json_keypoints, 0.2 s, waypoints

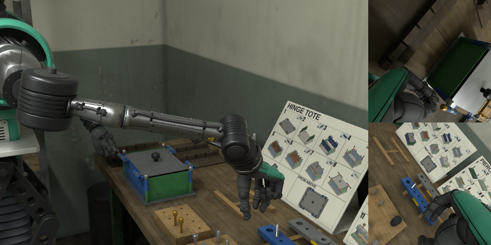R 438 -574 204, 0 0 -100, 90 43 0, 32, tips 15 23 125, 24 70 125, 7 70 125, -10 40 66, -21 38 59. L 349 184 80, 0 -100 -2, -34 -2 94, 0, tips 15 -44 124, 23 -51 125, 6 -51 124, -10 -42 58, -21 -41 52. Base. Camera -39 -1276 664, 39 87 -31, 91 -41 0
{"right": {"points": [437.7, -573.7, 323.8, 414.5, -584.6, 203.7, 461.3, -562.6, 203.8], "thumb": [14.7, 23.4, 124.5], "index": [24.0, 70.2, 125.4], "middle": [6.7, 70.0, 125.4], "ring": [-9.7, 39.8, 66.0], "little": [-21.3, 38.5, 59.4]}, "left": {"points": [349.7, 304.2, 82.9, 346.0, 184.1, 89.7, 352.7, 184.5, 70.9], "thumb": [14.7, -43.7, 123.8], "index": [23.4, -50.6, 125.5], "middle": [6.2, -51.3, 124.4], "ring": [-10.2, -41.9, 58.4], "little": [-21.2, -40.8, 52.4]}, "base": [0.0, 0.0, 0.000]}

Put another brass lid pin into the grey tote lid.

{"right": {"points": [437.1, -573.9, 323.2, 414.5, -585.2, 203.1, 461.0, -563.1, 203.3], "thumb": [14.7, 22.6, 124.5], "index": [24.0, 70.1, 125.4], "middle": [5.7, 69.7, 125.4], "ring": [-9.8, 40.1, 65.8], "little": [-20.9, 38.6, 58.6]}, "left": {"points": [350.4, 304.0, 82.4, 346.4, 183.9, 90.0, 353.2, 184.2, 71.2], "thumb": [16.8, -56.5, 118.7], "index": [21.9, -44.1, 123.0], "middle": [6.1, -46.3, 122.4], "ring": [-10.2, -42.6, 57.4], "little": [-21.0, -41.4, 51.9]}, "base": [0.0, -0.3, 0.000]}
